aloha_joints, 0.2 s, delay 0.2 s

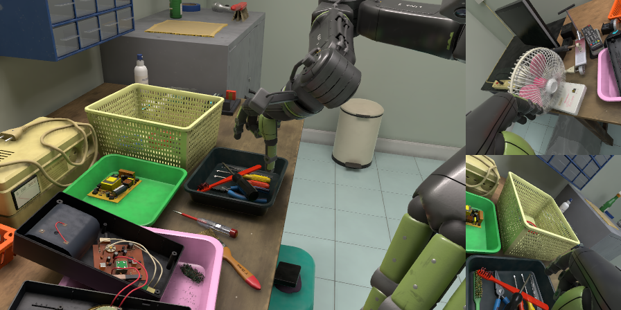R joints 105 81 -115 128 49 -115 129, 339 -477 110, 0 -21 -98, 4 -98 21, 60, tips 15 -4 125, 15 98 126, 7 44 74, -10 39 64, -22 40 57. L joints 107 12 -89 92 -109 87 -99, 511 -38 243, 0 0 -100, -100 0 0, 96, tips 15 12 123, 21 -106 124, 4 -106 125, -13 -107 122, -28 -104 102. Torso joints 305. Camera 715 37 437, -48 -74 -47, -85 53 4
[1.871, 0.207, -1.561, 1.611, -1.911, 1.524, -1.731, 1.00, 0.015, 0.012, 0.123, 0.021, -0.106, 0.124, 0.004, -0.106, 0.125, -0.013, -0.107, 0.122, -0.028, -0.104, 0.102, 1.824, 1.416, -2.002, 2.234, 0.863, -2.002, 2.254, 0.62, 0.015, -0.004, 0.125, 0.015, 0.098, 0.126, 0.007, 0.044, 0.074, -0.010, 0.039, 0.064, -0.022, 0.040, 0.057, 0.305]

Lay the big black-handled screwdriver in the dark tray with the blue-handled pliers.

[1.870, 0.207, -1.560, 1.611, -1.912, 1.525, -1.732, 1.00, 0.015, 0.012, 0.123, 0.021, -0.106, 0.124, 0.004, -0.106, 0.125, -0.013, -0.107, 0.122, -0.028, -0.104, 0.102, 2.358, 1.376, -2.452, 2.307, 0.975, -2.000, 2.261, 0.62, 0.015, -0.004, 0.124, 0.016, 0.098, 0.126, 0.007, 0.044, 0.074, -0.010, 0.040, 0.066, -0.022, 0.040, 0.059, 0.305]
